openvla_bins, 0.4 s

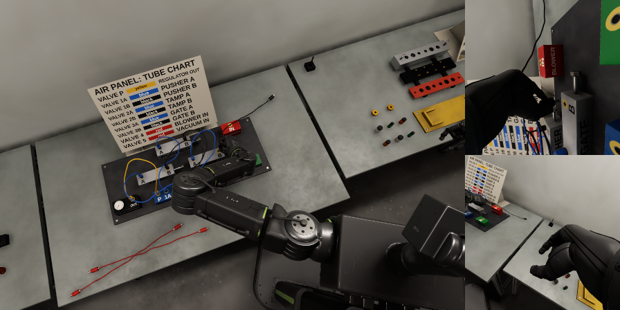R 649 -37 904, -38 48 79, -42 -85 32, 15, tips 13 20 105, 13 58 105, 6 37 62, -8 34 55, -18 33 50. L -46 -31 1215, -68 13 72, -18 92 -34, 2, tips 14 -29 104, 14 -51 105, 5 -38 53, -9 -36 47, -18 -35 43. Base. Camera 1220, -1 -35 -94

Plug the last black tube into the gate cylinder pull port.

128 128 128 128 128 128 45 128 128 128 128 128 128 128 128 128 128 128 128 128 128 128 126 128 128 128 127 129 0 127 135 131 126 121 131 128 128 129 128 128 128 128 128 128 128 128 128
